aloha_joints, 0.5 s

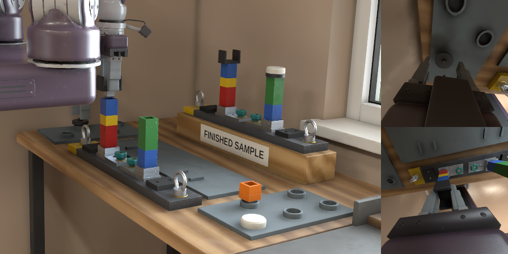R joints -50 26 23 97 2 34 50, 306 113 201, -2 0 -100, -2 -100 0, 32. L joints 40 48 33 72 0 27 -46, 394 470 57, 0 0 -100, -9 -100 0, 66. Torso joints 766. Base. Camera -398 -1258 448, 56 80 -22, 83 -56 4
[0.702, 0.833, 0.579, 1.252, 0.007, 0.478, -0.798, 0.70, -0.878, 0.445, 0.406, 1.700, 0.031, 0.602, 0.867, 0.34, 0.766, 0.000, 0.000, 0.000]

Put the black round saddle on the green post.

[0.703, 0.891, 0.585, 1.216, 0.006, 0.445, -0.799, 0.27, -0.879, 0.468, 0.420, 1.694, 0.035, 0.570, 0.864, 0.00, 0.766, 0.000, 0.000, 0.000]
